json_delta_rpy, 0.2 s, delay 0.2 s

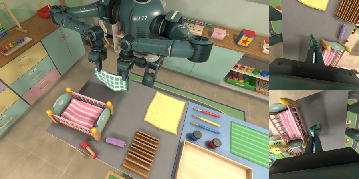R 407 -53 261, 17 3 -99, -98 -12 -17, 6. L 385 109 260, 17 1 -99, 98 13 17, 6. Base. Camera 806 393 846, -52 -27 -81, -50 86 4

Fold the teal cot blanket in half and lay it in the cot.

{"right": {"position": {"x": 16.0, "y": -21.6, "z": 6.6}, "rotation": {"roll": 0.2, "pitch": -1.2, "yaw": 0.5}}, "left": {"position": {"x": 14.3, "y": -21.9, "z": 7.7}, "rotation": {"roll": 0.6, "pitch": -1.0, "yaw": 0.4}}}
